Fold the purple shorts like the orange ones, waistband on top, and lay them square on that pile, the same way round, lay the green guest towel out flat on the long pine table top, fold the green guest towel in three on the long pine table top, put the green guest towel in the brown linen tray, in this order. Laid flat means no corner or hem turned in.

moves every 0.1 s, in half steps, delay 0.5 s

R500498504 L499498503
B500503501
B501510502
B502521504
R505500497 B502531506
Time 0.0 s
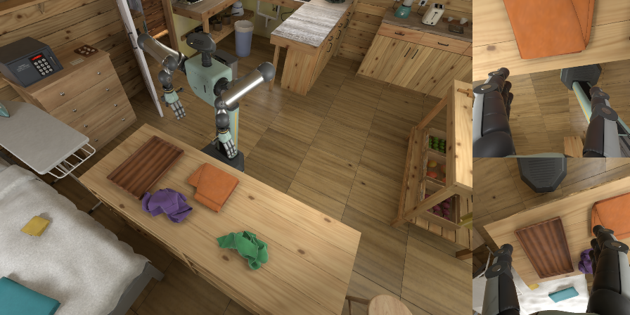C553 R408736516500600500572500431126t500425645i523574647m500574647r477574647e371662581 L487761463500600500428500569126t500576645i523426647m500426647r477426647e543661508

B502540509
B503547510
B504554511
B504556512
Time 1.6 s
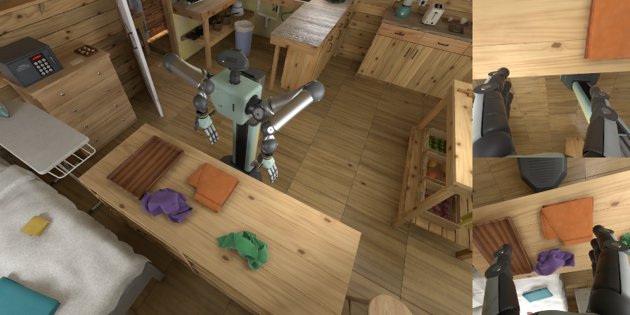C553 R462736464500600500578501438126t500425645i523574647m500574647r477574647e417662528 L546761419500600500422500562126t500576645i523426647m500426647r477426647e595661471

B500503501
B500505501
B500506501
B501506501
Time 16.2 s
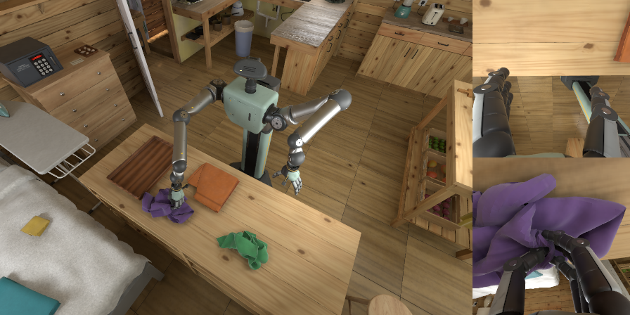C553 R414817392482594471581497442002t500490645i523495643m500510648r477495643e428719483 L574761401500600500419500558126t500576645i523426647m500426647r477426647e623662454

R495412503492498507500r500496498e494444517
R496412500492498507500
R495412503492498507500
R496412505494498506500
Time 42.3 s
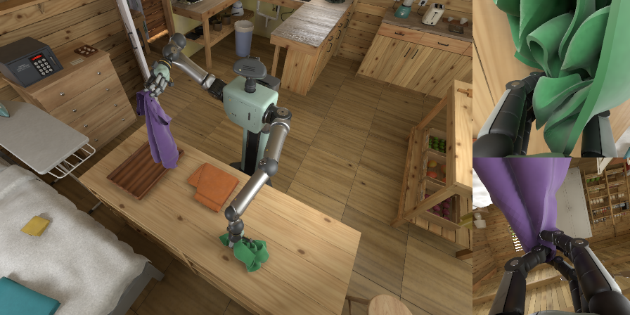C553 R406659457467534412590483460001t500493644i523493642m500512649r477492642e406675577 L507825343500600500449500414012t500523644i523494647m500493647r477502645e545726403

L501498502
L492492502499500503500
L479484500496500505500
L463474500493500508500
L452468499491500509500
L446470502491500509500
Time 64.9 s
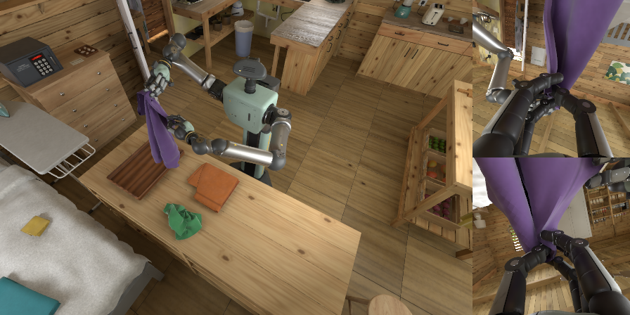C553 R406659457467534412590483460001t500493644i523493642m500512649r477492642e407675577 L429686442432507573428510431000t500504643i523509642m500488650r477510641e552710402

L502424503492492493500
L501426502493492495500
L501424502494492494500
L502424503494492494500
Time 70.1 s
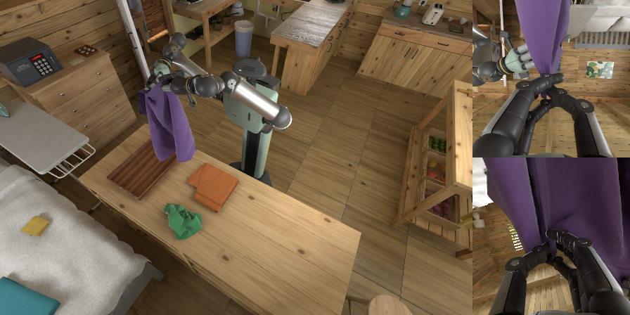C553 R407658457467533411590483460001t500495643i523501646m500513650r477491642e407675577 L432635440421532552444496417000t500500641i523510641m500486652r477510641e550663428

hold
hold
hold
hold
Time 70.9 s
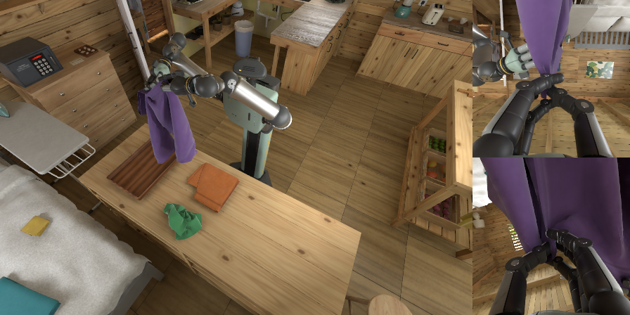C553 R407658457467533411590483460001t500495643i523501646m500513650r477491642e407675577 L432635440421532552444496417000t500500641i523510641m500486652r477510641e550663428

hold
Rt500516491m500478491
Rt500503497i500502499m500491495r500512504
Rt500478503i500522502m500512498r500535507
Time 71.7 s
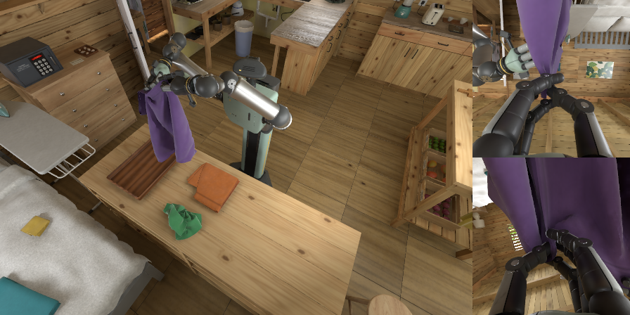C553 R407658457467533411590483460001t500495643i523502646m500513650r477491642e407675577 L432635440421532552444496417000t500500641i523510641m500486652r477510641e550663428

Rt500485497i500505499m500511497
Rt500499500i500498501m500500501
Rt500507501m500495502r500502500
Rm500494502
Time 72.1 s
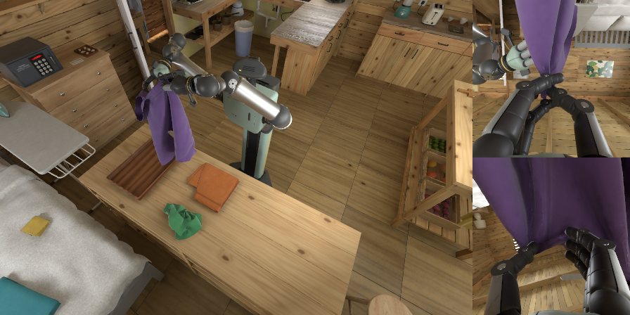C553 R406659457467534412590483460054t500464646i523537648m500536648r477535648e406675577 L433634440420531552444495417000t500499641i523510641m500486651r477510641e550663428

Rt500505501
hold
hold
hold
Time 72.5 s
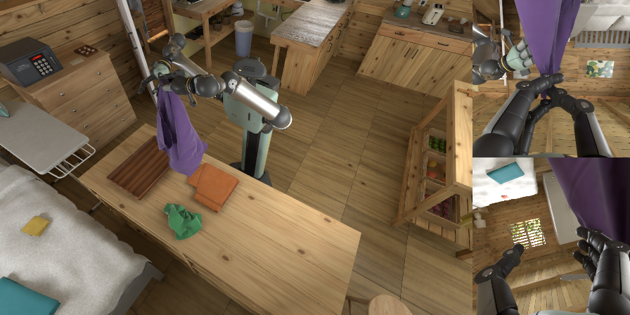C553 R406659457467534412590483460087t500446643i523547646m500551645r477545646e406675577 L433634440420531552444495417000t500499641i523510641m500486651r477510641e550663427

hold
hold
hold
hold
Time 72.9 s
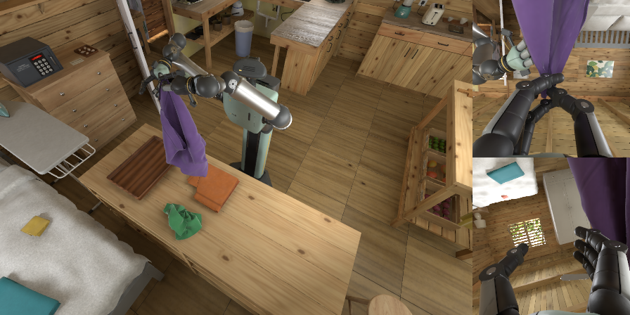C553 R406659457467534412590483460076t500452645i523545647m500546647r477546647e407675577 L433634440420531552444495417000t500499641i523510641m500486651r477510641e550663427

hold
R508498498
hold
hold
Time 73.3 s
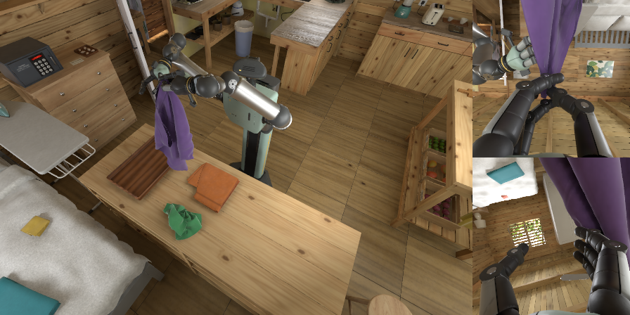C553 R406659457467534412590483460076t500453645i523545647m500546647r477546647e407675577 L433634440420531552444495417000t500499641i523510641m500486651r477510641e550663427

hold
hold
hold
R509494520 L504498500
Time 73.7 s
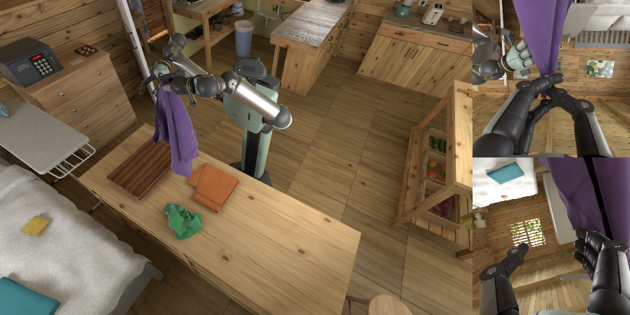C553 R406659457467534412590483460076t500453645i523545647m500546647r477546647e407675577 L433634440420531552444495417000t500499641i523510641m500486651r477510641e550663427

R515488540500498500500 L506498499
R522480561e507506533 L509498500
R526476575500498500500 L511498499
R522480584500496500500 L516498496
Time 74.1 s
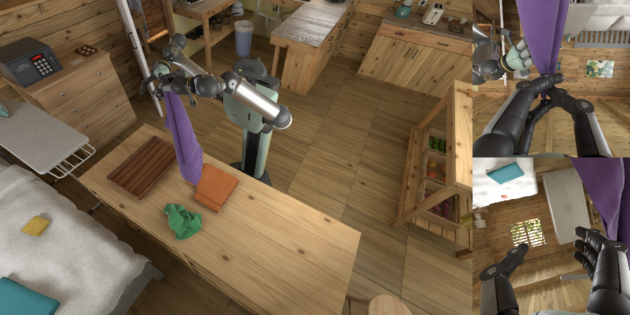C553 R406659457467534412590483460076t500453645i523545647m500546647r477546647e407675576 L433634440420531552444495417000t500499641i523510641m500486651r477510641e550663427

R511486581500492500500 L518498492
R492498559499484503500 L519498489
R476514539497474506500 L523498487
R468530529493468508500 L527498483
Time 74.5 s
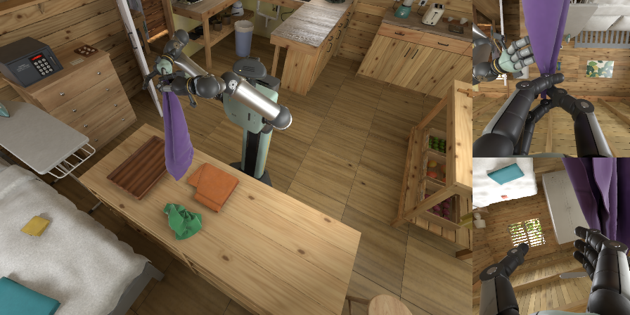C553 R409657466467534412590483460076t500453645i523545647m500546647r477546647e407676581 L433634439420531552444495417000t500499641i523510641m500486651r477510641e551663427

R469542526492468511500e475604530 L531498483
R472550527492468511500 L537498484
R473558526493468508500 L543496483
R477564524493468508500 L546496479
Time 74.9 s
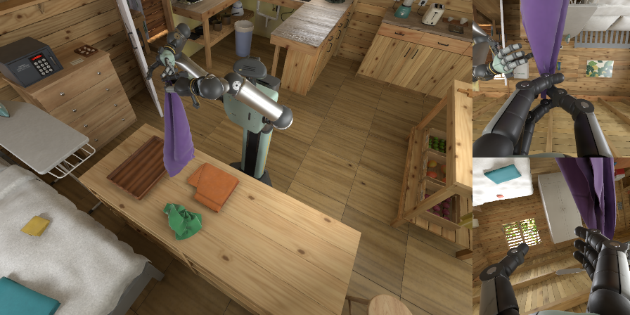C553 R410655481475532409594484469075t500453645i523545647m500546647r477546647e406684590 L437634437420531552444495417000t500499641i523510641m500486651r477510641e553663426

R479570521493468508500 L545500477
R482570512493468508500 L543500478
R487570505493466508500 L541498479
R494566497490466508500 L541498479495498503500
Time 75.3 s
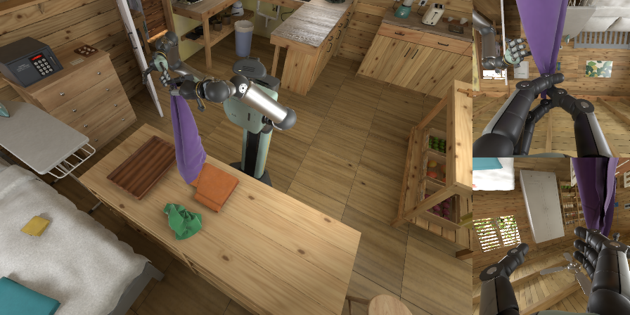C553 R402665487496526404599491494075t500453645i523545647m500546647r477546647e402705598 L442634433420531552444495417000t500499641i523510641m500486651r477510641e558664424

R495564491490468506500 L542500481491494505500
R497560483491468505500 L544498480490494506500
R498562476491468505500 L545498482490494506500
R498566467490468503500 L542500481489494504500
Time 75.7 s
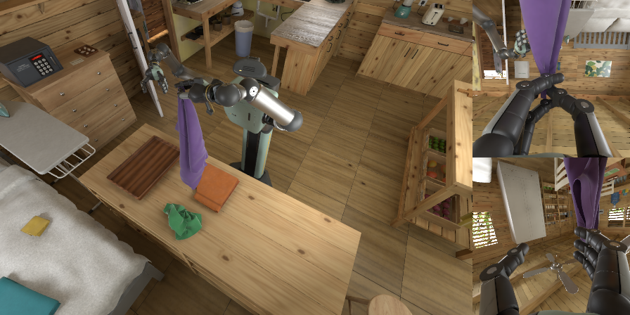C553 R398680491518522404598497518075t500453645i523545647m500546647r477546647e405722606 L451634428420531552444495417000t500499641i523510641m500486651r477510641e564665422

R498568460490468503500 L542498481489494504500
R502568453489468504500 L544496480488494507500
R503568448489468504500 L543498478488494507500e544504501
R507568443490470503500 L543498478490494506500
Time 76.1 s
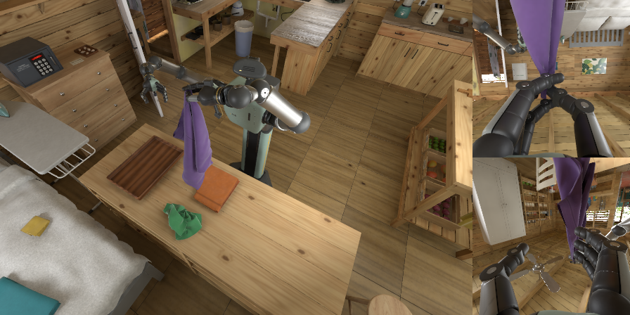C553 R397694488540516410591504542075t500453645i523545647m500546647r477546647e407727608 L459635424417531547448488416000t500499641i523510641m500486651r477510641e572666421

R509566442491474505500 L540496482491494505500
R509556454493478504500 L533498486493496504500
R506538469495484503500 L525496491495496503500
R504518486e491490471
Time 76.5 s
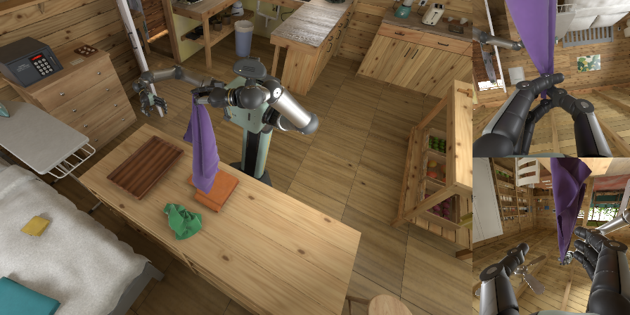C553 R396710479561511421578510562075t500453645i523545647m500546647r477546647e403723603 L467635419414531540452479415000t500499641i523510641m500486651r477510641e581667421

L506496503498500501500
L505498504
R504498503
hold
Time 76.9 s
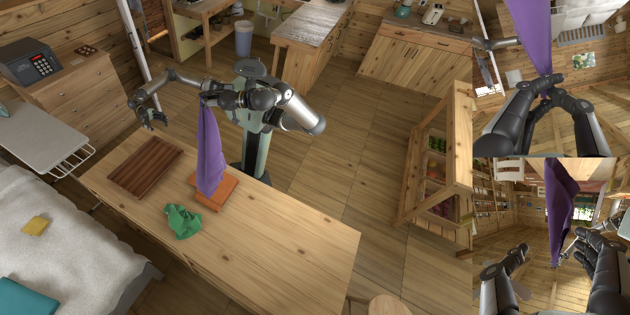C553 R397723468574509434564516575075t500453645i523545647m500546647r477546647e396718589 L474635414412531535456472415000t500499641i523510641m500486651r477510641e589668421

hold
hold
hold
hold
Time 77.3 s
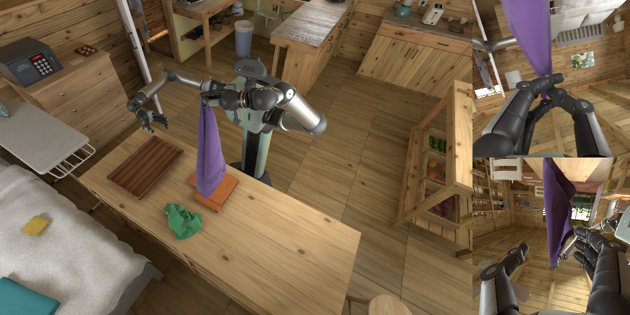C553 R398724467576509435563517576075t500453645i523545647m500546647r477546647e394716586 L475634414411531534457471415000t500499641i523510641m500486651r477510641e590668421

hold
hold
hold
hold
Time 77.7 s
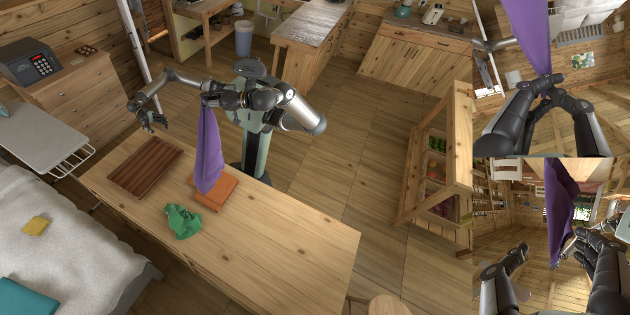C553 R398725467575509435563517576075t500453645i523545647m500546647r477546647e394716586 L475635414411531534457471415000t500499641i523510641m500486651r477510641e590669421

hold
hold
hold
hold
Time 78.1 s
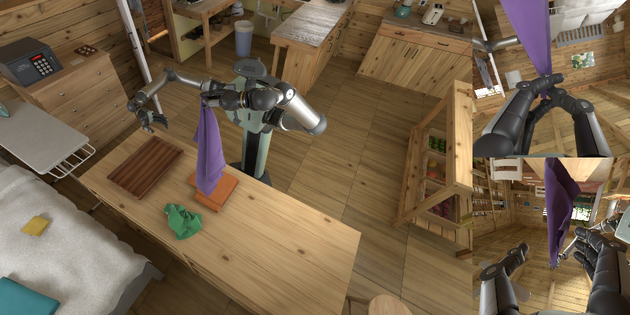C553 R398724467575509435563517576075t500453645i523545647m500546647r477546647e395716586 L475635414411531534457471415000t500499641i523510641m500486651r477510641e590669421

hold
hold
hold
hold
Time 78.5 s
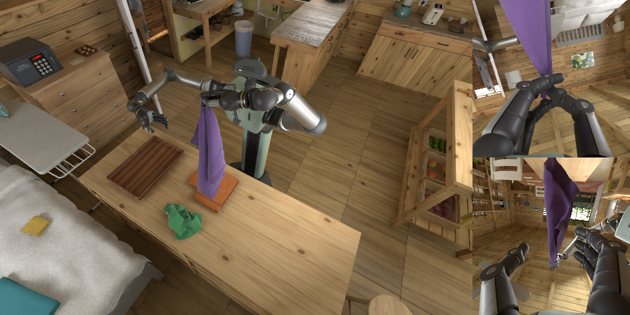C553 R398724467575509435563517576075t500453645i523545647m500546647r477546647e395716586 L475635414411531534457471415000t500499641i523510641m500486651r477510641e590668421

hold
hold
hold
hold
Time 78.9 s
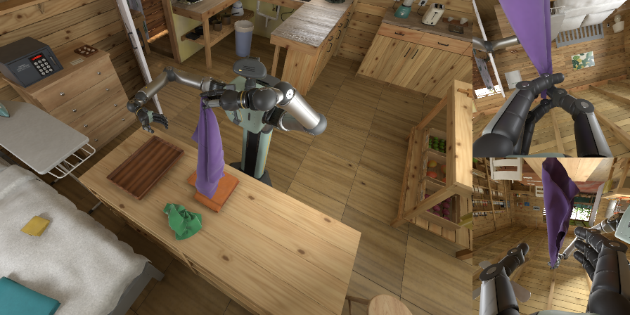C553 R398724467575509435563517576075t500453645i523545647m500546647r477546647e395716586 L475635414411531534457471415000t500499641i523510641m500486651r477510641e590668421

hold
hold
hold
hold
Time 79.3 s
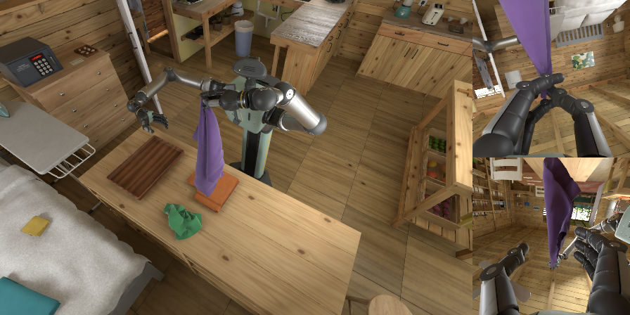C553 R398724467575509435563517576075t500453645i523545647m500546647r477546647e395716586 L475635414411531534457471415000t500499641i523510641m500486651r477510641e590668421

hold
hold
hold
hold
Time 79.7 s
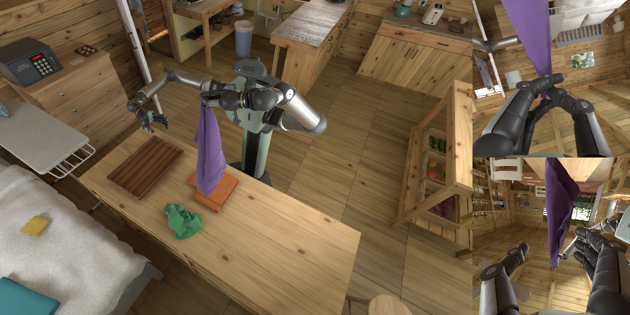C553 R398724467575509435563517576075t500453645i523545647m500546647r477546647e395716586 L475635414411531534457471415000t500499641i523510641m500486651r477510641e590669421

hold
hold
hold
hold
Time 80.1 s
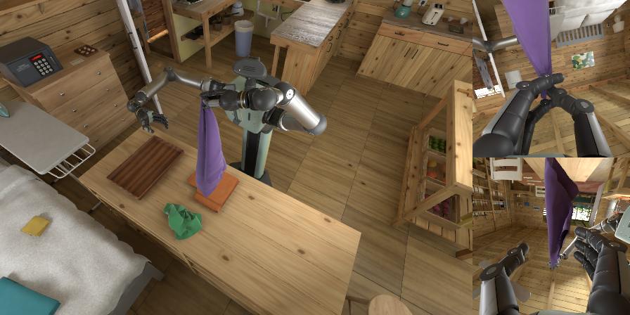C553 R398724467575509435563517576075t500453645i523545647m500546647r477546647e395716586 L475635414411531534457471415000t500499641i523510641m500486651r477510641e590669421

hold
hold
hold
hold
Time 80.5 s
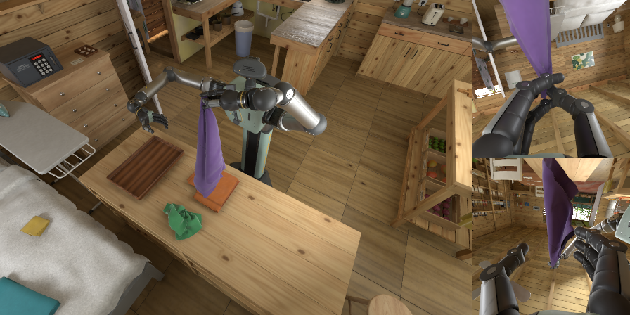C553 R398724467575509435563517576075t500453645i523545647m500546647r477546647e395716586 L475635414411531534457471415000t500499641i523510641m500486651r477510641e590669421

hold
hold
hold
hold
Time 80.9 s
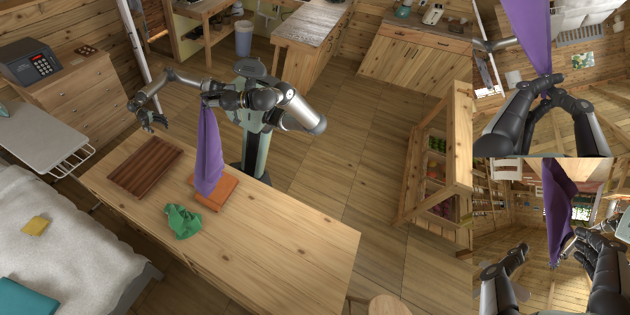C553 R398724467575509435563517576075t500453645i523545647m500546647r477546647e395716586 L475635414411531534457471415000t500499641i523510641m500486651r477510641e590669421

hold
hold
hold
hold
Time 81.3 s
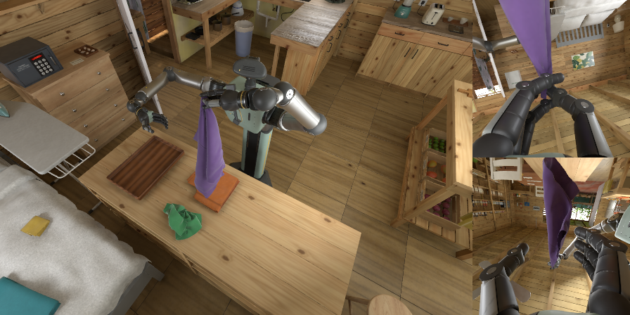C553 R398724467575509435563517576075t500453645i523545647m500546647r477546647e395716586 L475635414411531534457471415000t500499641i523510641m500486651r477510641e590669421

hold
hold
hold
hold
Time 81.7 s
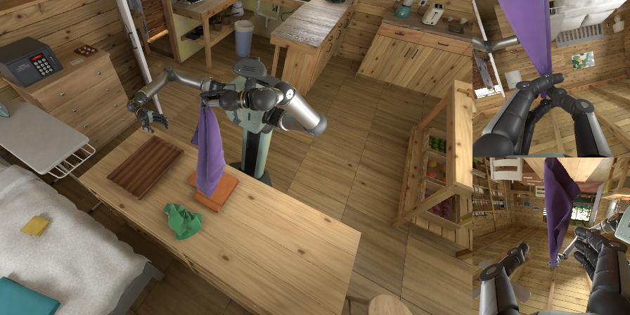C553 R398724467575509435563517576075t500453645i523545647m500546647r477546647e395716586 L475635414411531534457471415000t500499641i523510641m500486651r477510641e590669421

hold
hold
hold
hold
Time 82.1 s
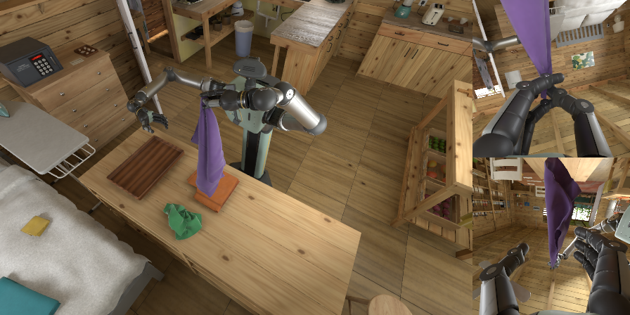C553 R398724467575509435563517576075t500453645i523545647m500546647r477546647e395716586 L475635414411531534457471415000t500499641i523510641m500486651r477510641e590668421

hold
hold
hold
hold
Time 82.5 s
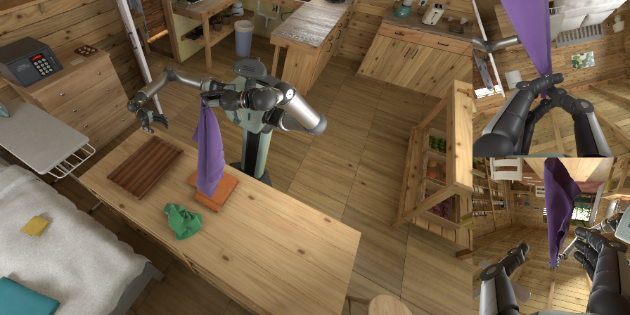C553 R398724467575509435563517576075t500453645i523545647m500546647r477546647e395716586 L475635414411531534457471415000t500499641i523510641m500486651r477510641e590668421

hold
hold
hold
hold
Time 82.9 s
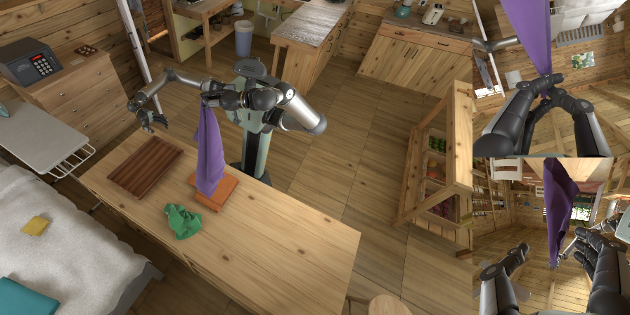C553 R398724467575509435563517576075t500453645i523545647m500546647r477546647e395716586 L475635414411531534457471415000t500499641i523510641m500486651r477510641e590668421

hold
hold
hold
hold
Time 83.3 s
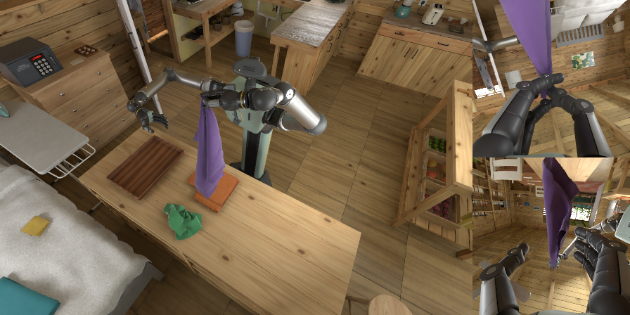C553 R398724467575509435563517576075t500453645i523545647m500546647r477546647e395716586 L475635414411531534457471415000t500499641i523510641m500486651r477510641e590668421

hold
hold
hold
hold
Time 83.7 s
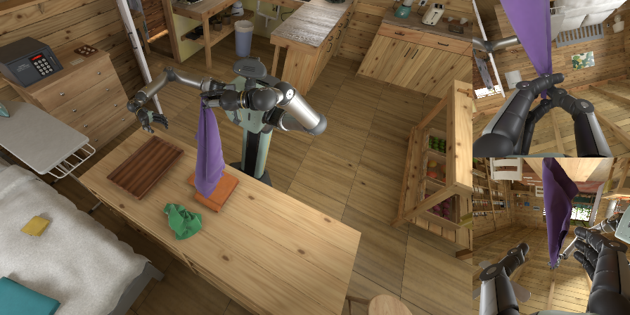C553 R398724467575509435563517576075t500453645i523545647m500546647r477546647e395716586 L475635414411531534457471415000t500499641i523510641m500486651r477510641e590669421

hold
hold
hold
hold
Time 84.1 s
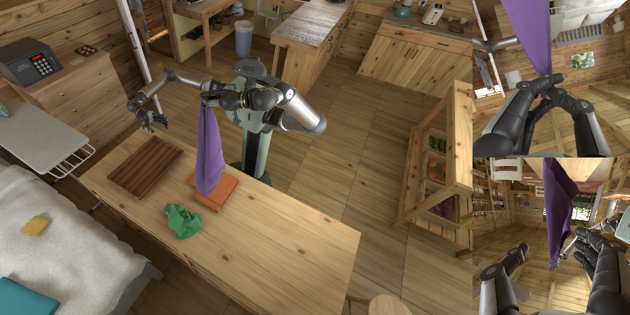C553 R398724467575509435563517576075t500453645i523545647m500546647r477546647e395716586 L475635414411531534457471415000t500499641i523510641m500486651r477510641e590669421

hold
hold
hold
hold
hold
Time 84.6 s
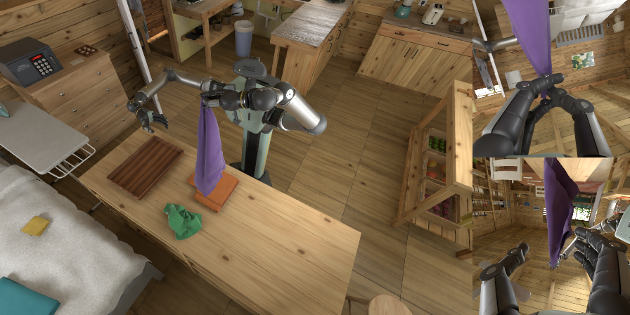C553 R398724467575509435563517576075t500453645i523545647m500546647r477546647e395716586 L475635414411531534457471415000t500499641i523510641m500486651r477510641e590669421

hold
hold
hold
hold
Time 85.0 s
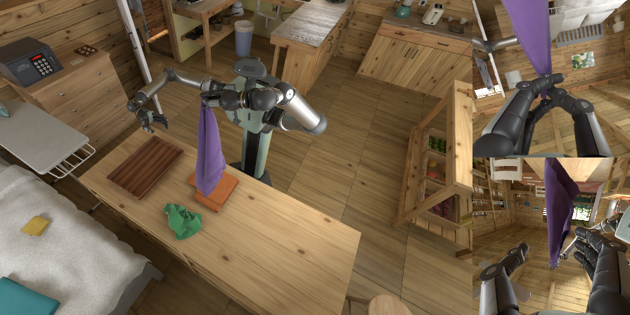C553 R398724467575509435563517576075t500453645i523545647m500546647r477546647e395716586 L475635414411531534457471415000t500499641i523510641m500486651r477510641e590669421

hold
hold
hold
hold
hold
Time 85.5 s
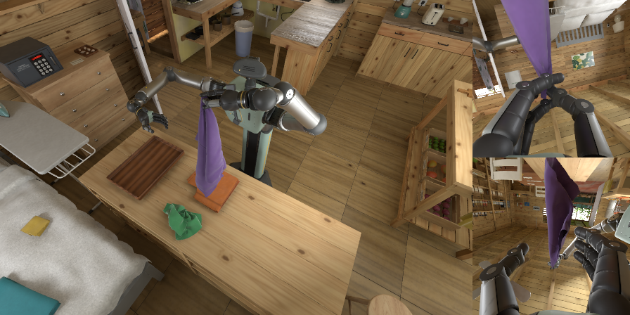C553 R398724467575509435563517576075t500453645i523545647m500546647r477546647e395716586 L475635414411531534457471415000t500499641i523510641m500486651r477510641e590669421

hold
hold
hold
hold
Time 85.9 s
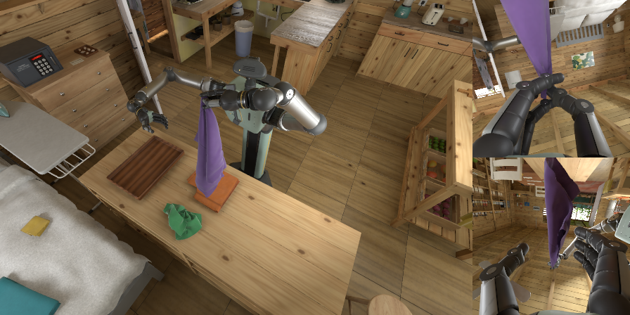C553 R398724467575509435563517576075t500453645i523545647m500546647r477546647e395716586 L475635414411531534457471415000t500499641i523510641m500486651r477510641e590669421

hold
hold
hold
hold
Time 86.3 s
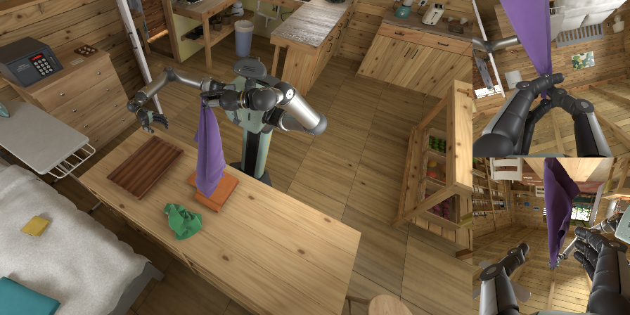C553 R398724467575509435563517576075t500453645i523545647m500546647r477546647e395716586 L475635414411531534457471415000t500499641i523510641m500486651r477510641e590668421

hold
hold
hold
hold
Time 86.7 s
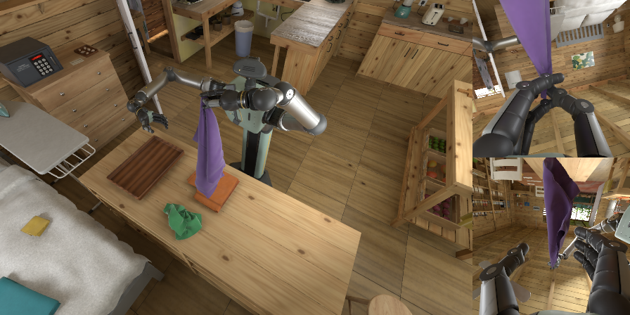C553 R398724467575509435563517576075t500453645i523545647m500546647r477546647e395716586 L475635414411531534457471415000t500499641i523510641m500486651r477510641e590668421

hold
hold
hold
R517492497501498497500
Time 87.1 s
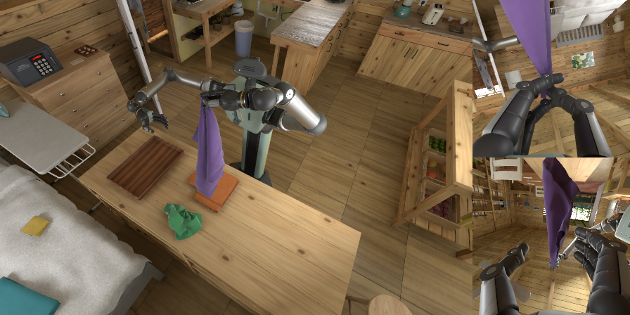C553 R398724467575509435563517576075t500453645i523545647m500546647r477546647e395716586 L475635414411531534457471415000t500499641i523510641m500486651r477510641e590668421

R535486492501496497500
R552480487503496496500
R564474483504494495500
R569474480503494494500
R570474477503494494500
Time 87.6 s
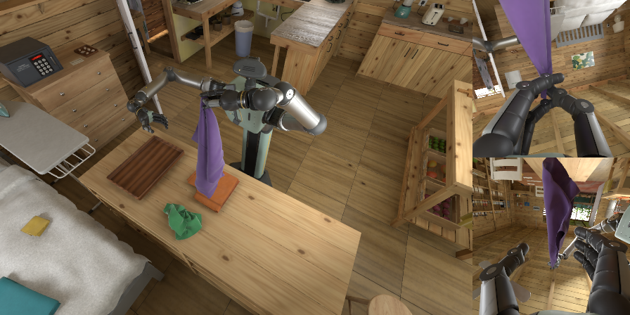C553 R398724467576509435563517576075t500453645i523545647m500546647r477546647e395716586 L475635414411531534457471415000t500499641i523510641m500486651r477510641e590668421

R570478477503494494500
R572482476503492494500
R571484472503492494500e492486465
R569488468505494493500
